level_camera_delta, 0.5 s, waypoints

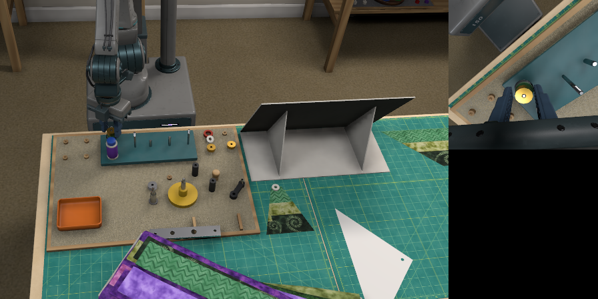R -217 1155 1085, 0 100 0, 91 0 -42, 32. Base. Camera 1223, 7 74 67, 100 -9 0

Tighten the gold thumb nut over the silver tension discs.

R500500500500497500485 B500500500
